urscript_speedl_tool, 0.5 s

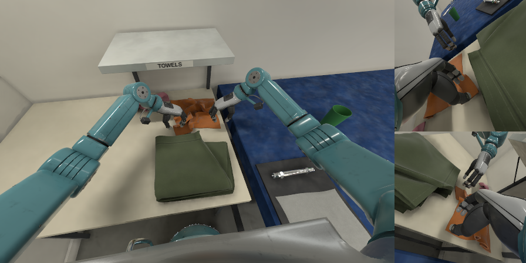R 109 471 438, 0 100 0, -100 0 6, 37, tips 15 21 124, 21 73 125, 4 73 125. L -97 485 412, 0 100 0, -93 0 -37, 37, tips 15 -21 124, 21 -72 125, 4 -73 125. Base. Head -8 52. Camera 557, 0 79 61, 100 0 0

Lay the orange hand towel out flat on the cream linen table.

speedl(in_tool([-0.043, 0.026, 0.074, 0.00, 0.00, 0.00]), a=5) # right
rq_move(157) # right
set_thumb([0.000, 0.000, 0.000]) # right
set_index([0.000, 0.000, 0.000]) # right
set_middle([0.000, 0.000, 0.000]) # right
speedl(in_tool([-0.008, -0.033, 0.058, 0.00, 0.00, 0.00]), a=5) # left
rq_move(157) # left
set_thumb([0.000, 0.000, 0.000]) # left
set_index([0.000, 0.000, 0.000]) # left
set_middle([0.000, 0.000, 0.000]) # left
set_base([0.000, 0.000, 0.000])
set_head([0.00, 0.00])
